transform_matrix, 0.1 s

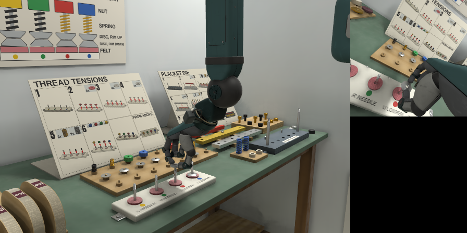R 527 72 57, 1 16 -99, 99 -10 0, 10, tips 17 28 106, 18 64 108, 6 43 68. Camera -18 574 341, 72 -66 -20, -68 -74 0
matrix: 0.103 0.995 0.015 0.527 0.982 -0.105 0.157 0.072 0.158 -0.002 -0.987 0.057; gripper: 0.010; thumb: 0.017 0.028 0.106; index: 0.018 0.064 0.108; middle: 0.006 0.043 0.068

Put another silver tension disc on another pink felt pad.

matrix: 0.103 0.995 0.014 0.527 0.982 -0.104 0.157 0.072 0.158 -0.002 -0.987 0.056; gripper: 0.008; thumb: 0.018 0.030 0.105; index: 0.019 0.061 0.107
